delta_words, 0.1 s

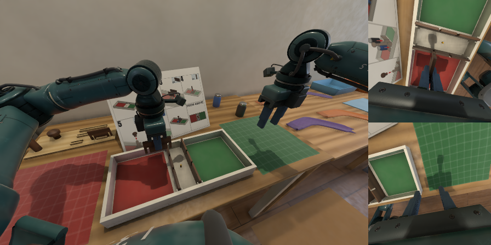R 271 241 314, 0 100 0, 95 0 32, 45. L -83 292 265, 0 100 -1, 32 0 -95, 5. Base. Camera 413, 0 61 79, 100 0 0

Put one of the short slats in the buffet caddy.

R right 0 tipaway 0 L right 42 down 6 away 9 tipaway 0 close 5
